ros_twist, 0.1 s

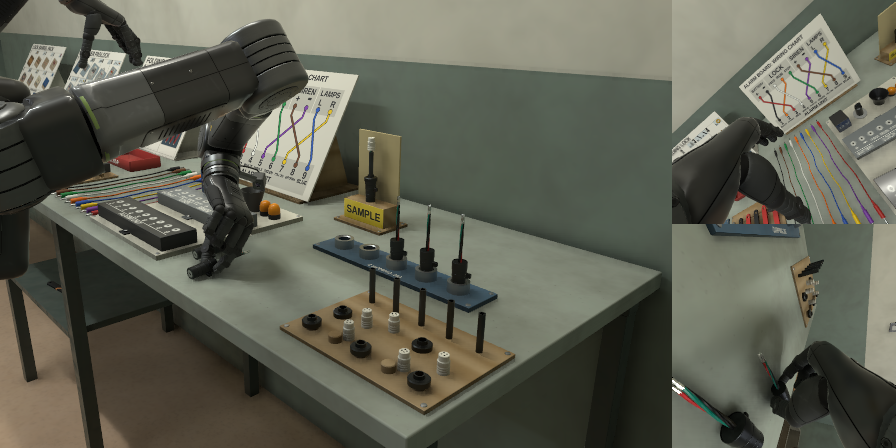R 367 -113 817, -58 -3 -82, 4 -100 0, 9, tips 15 29 124, 15 62 125, 7 44 71, -10 40 63, -21 39 57. L 439 362 1104, 0 0 -100, -100 0 0, 96, tips 15 12 123, 21 -106 124, 4 -106 125, -13 -107 122, -28 -104 102. Base. Camera -113 -926 1197, 64 70 -32, 74 -68 0

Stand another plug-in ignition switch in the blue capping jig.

right_twist: {linear: {x: -0.003, y: -0.006, z: 0.020}, angular: {x: 0.00, y: 0.00, z: 0.00}}
right_gripper: {position: 0.000}
right_thumb: {thumb_x: 0.000, thumb_y: 0.000, thumb_z: 0.000}
right_index: {index_x: 0.000, index_y: 0.000, index_z: 0.000}
right_middle: {middle_x: 0.000, middle_y: 0.000, middle_z: 0.000}
right_ring: {ring_x: 0.000, ring_y: 0.000, ring_z: 0.000}
right_little: {little_x: 0.006, little_y: -0.007, little_z: -0.012}
left_twist: {linear: {x: 0.000, y: 0.000, z: 0.000}, angular: {x: 0.00, y: 0.00, z: 0.00}}
left_gripper: {position: 0.096}
left_thumb: {thumb_x: 0.000, thumb_y: 0.000, thumb_z: 0.000}
left_index: {index_x: 0.000, index_y: 0.000, index_z: 0.000}
left_middle: {middle_x: 0.000, middle_y: 0.000, middle_z: 0.000}
left_ring: {ring_x: 0.000, ring_y: 0.000, ring_z: 0.000}
left_little: {little_x: 0.000, little_y: 0.000, little_z: 0.000}
cmd_vel: {linear: {x: 0.000, y: 0.000}, angular: {z: 0.00}}
